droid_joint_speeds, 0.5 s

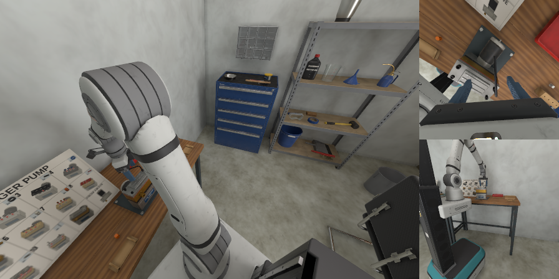R joints -2 15 114 -4 53 -57, 502 2 975, -3 -6 -100, 88 -47 0, 80. Torso joints 455. Base. Head -51 40. Camera -22 84 1496, 48 -59 -64, -77 -63 0

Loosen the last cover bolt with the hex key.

[0.05, 0.02, -0.01, -0.14, 0.06, 0.03, 0.27, 0.000, 0.000, 0.000, 0.000, 0.00, 0.00]
